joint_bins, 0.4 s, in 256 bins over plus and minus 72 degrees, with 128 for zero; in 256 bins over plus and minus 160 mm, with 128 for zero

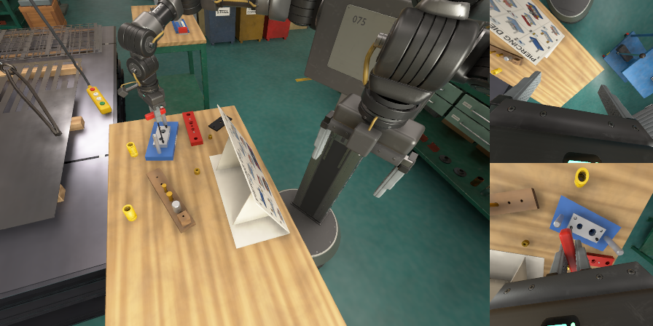R joints 91 61 -113 79 -69 4 -65, 494 -551 1028, 0 0 -100, -10 -99 0, 15. L joints 122 17 -102 97 -85 31 168, 510 133 1317, 0 0 -100, 0 100 0, 110. Torso joints 918. Base. Camera 845 163 1635, -52 -40 -76, -67 74 6

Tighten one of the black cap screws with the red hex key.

128 128 128 127 128 128 127 0 128 128 128 128 128 128 128 255 128 128 128 128
